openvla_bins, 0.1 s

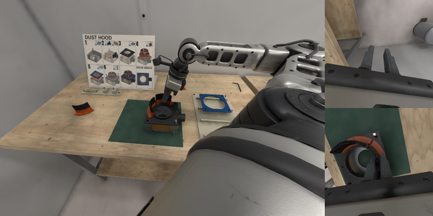R 9 -42 477, -34 64 69, 14 -69 71, 9. L -403 200 158, 0 71 71, -42 64 -64, 24. Base. Head -44 45. Camera 401, 0 -71 -71

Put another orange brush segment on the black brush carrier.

128 129 129 128 128 128 0 128 128 128 128 128 128 55 128 128 128 128 128
